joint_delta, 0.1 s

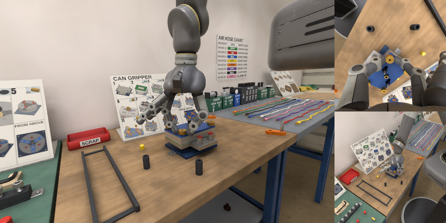R joints -39 29 -1 137 12 11 -37, 355 241 96, 5 7 -100, 53 85 9, 20, tips 0 -24 176, 30 125 157, 0 20 179, -30 123 158. Torso joints 900. Base. Camera -57 367 241, 96 -19 -22, -21 -98 -6

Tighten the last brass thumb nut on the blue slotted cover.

R482500485502522497536482t500520491i500494506m500470485r500495505 B500500500
